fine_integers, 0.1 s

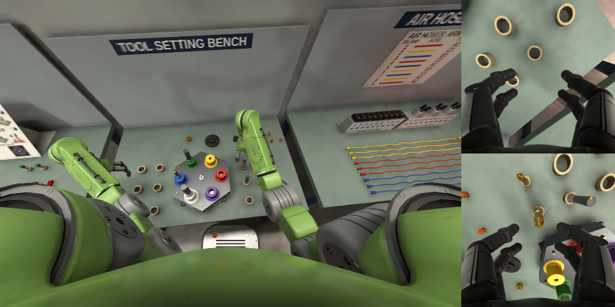R 493 -63 158, 0 0 -100, -97 26 0, 58, tips 18 -37 146, 18 37 147, -18 36 147, -18 -37 147. L 360 536 161, 0 0 -100, -71 71 0, 71, tips 18 43 146, 18 -43 147, -18 -43 147, -18 43 147. Base. Head 0 60. Camera 100 2 850, 50 0 -87, 0 -100 0
49323,-6314,15841,19084,-24938,-51,5781,1802,-3693,14649,1842,3688,14663,-1842,3639,14662,-1842,-3661,14661,36014,53552,16056,-11994,29032,-39,7084,1848,4334,14624,1842,-4350,14692,-1842,-4326,14662,-1842,4320,14674,0,0,0,-10,10478

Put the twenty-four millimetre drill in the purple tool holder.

49225,-6165,15337,19093,-24948,-5,5818,1798,-3699,14651,1842,3749,14695,-1842,3672,14666,-1842,-3682,14660,36002,53550,16058,-11993,29035,-43,7089,1844,4336,14620,1842,-4343,14699,-1842,-4358,14663,-1842,4288,14688,-3,-23,-1,-7,10477
